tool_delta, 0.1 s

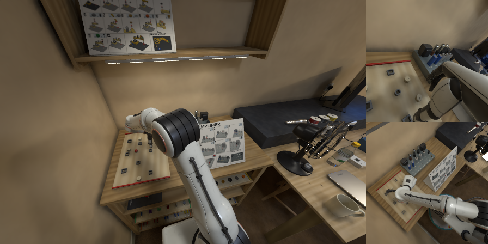R -181 650 630, 0 100 5, 69 -3 73, 87, tips 21 2 179, 28 132 181, 7 90 164, -14 57 94, -30 55 85. Base. Camera 1545, 0 61 79, 100 0 0

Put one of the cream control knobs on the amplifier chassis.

R500500500500500500549t501482497i506516496m502555514r500500500l500500500 B500500500
